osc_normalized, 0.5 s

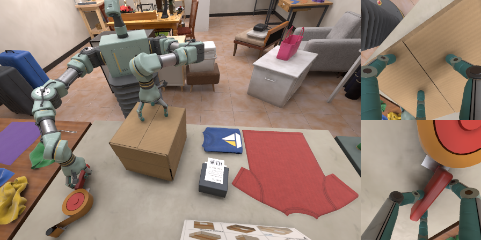R 629 -325 833, 0 -1 -100, -21 -98 1, 55, tips 0 0 141, 42 31 148, -42 33 147. L 513 76 1047, 0 -1 -100, 54 84 -1, 111, tips 0 63 146, 55 -32 146, -55 -32 147. Base. Camera 1108 90 1561, -69 13 -71, 25 96 -7

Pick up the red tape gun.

[-0.002, -0.005, 0.078, 0.000, 0.000, 0.000, 0.43, 0.000, 0.000, 0.000, 0.010, -0.005, 0.002, 0.000, 0.000, 0.000, 0.000, 0.000, 0.000, 0.000, 0.000, 0.000, -0.35, 0.000, 0.000, 0.000, 0.000, 0.000, 0.000, 0.000, 0.000, 0.000, 0.000, 0.000, 0.000]
